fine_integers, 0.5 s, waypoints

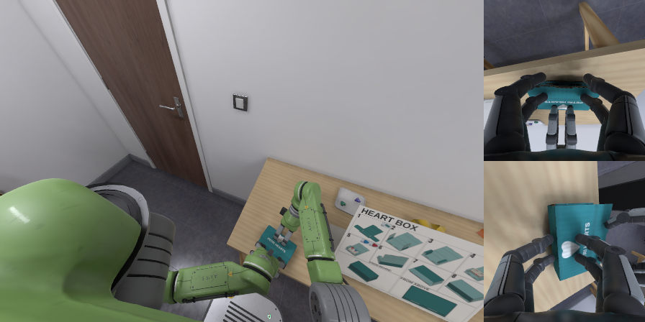R 387 -30 47, -36 9 -93, -90 24 37, 33, tips 18 -24 146, 18 25 147, -18 25 146, -18 -25 147. L 289 -1 46, 43 -11 -90, 25 97 0, 56, tips 19 36 146, 18 -36 147, -18 -36 146, -18 36 146. Base. Head 24 47. Camera 104 33 776, 62 28 -73, 41 -91 0
38658,-2992,4659,17499,-22791,-4392,3256,1820,-2400,14633,1842,2456,14658,-1842,2464,14643,-1842,-2466,14654,28893,-137,4602,3367,26610,-824,5630,1850,3605,14626,1842,-3626,14674,-1842,-3586,14602,-1842,3579,14593,0,0,0,4240,8238

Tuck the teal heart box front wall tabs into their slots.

38255,-2825,4831,17488,-22753,-4405,3196,1820,-2398,14637,1842,2517,14647,-1842,2408,14597,-1842,-2392,14685,29487,-222,2526,3447,27079,-707,5635,1872,3614,14641,1842,-3618,14620,-1842,-3631,14613,-1842,3633,14611,23,-47,9,4236,8237
